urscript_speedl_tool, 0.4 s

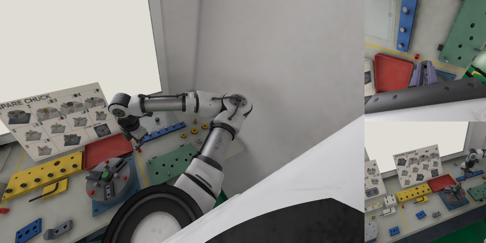R -198 488 302, 0 100 0, 83 0 -55, 11. Base. Head -26 49. Camera 1456, 0 75 66, 100 0 0

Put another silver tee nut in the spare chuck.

speedl(in_tool([-0.085, -0.017, 0.028, 0.00, 0.00, 0.00]), a=5)
rq_move(254)
set_base([0.000, 0.000, 0.000])
set_head([0.00, 0.00])
